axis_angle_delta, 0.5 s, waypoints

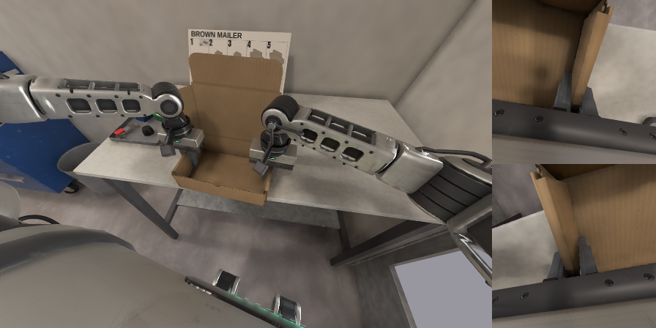R 403 62 878, -1 1 -100, -11 99 1, 15. L 378 308 878, 1 0 -100, -10 100 0, 9. Base. Head 20 50. Camera 112 26 1274, 61 22 -76, 34 -94 0

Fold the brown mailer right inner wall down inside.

right position: 0.1 -0.1 -0.2; rotation: -0.94 -0.34 -0.01 1.0; gripper: 0.8
left position: 0.0 0.1 0.1; rotation: -0.34 0.89 -0.31 0.3; gripper: 0.4
base: 0.0 0.0 0.0
